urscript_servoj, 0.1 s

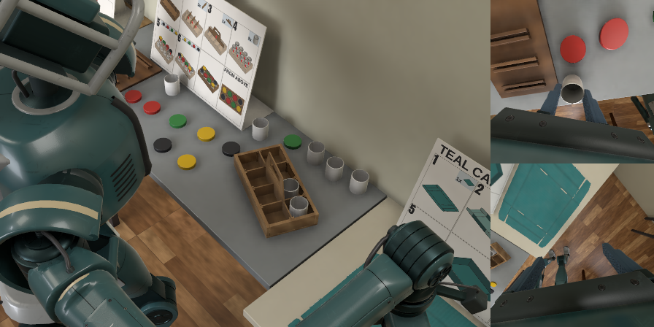R joints 95 55 -75 84 -89 109 -150, 500 -344 343, 0 0 -100, 0 -100 0, 110. L joints 44 123 -120 108 111 -18 -24, 0 576 48, 0 0 -100, 25 -97 0, 41. Torso joints 439. Base. Camera 269 -727 1124, 6 68 -73, 100 -8 1
servoj([1.6535, 0.9513, -1.3155, 1.4704, -1.5533, 1.8965, -2.6122]) # right
rq_move(0) # right
servoj([0.7634, 2.1525, -2.1022, 1.8801, 1.9308, -0.3182, -0.4244]) # left
rq_move(161) # left
set_torso([0.439])
set_base([0.000, 0.000, 0.0000])

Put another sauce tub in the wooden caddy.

servoj([1.6533, 0.9521, -1.3154, 1.4705, -1.5532, 1.8961, -2.6128]) # right
servoj([0.7561, 2.1793, -2.0812, 1.8965, 1.9314, -0.3374, -0.4302]) # left
rq_move(169) # left
set_base([0.000, 0.000, -0.0001])
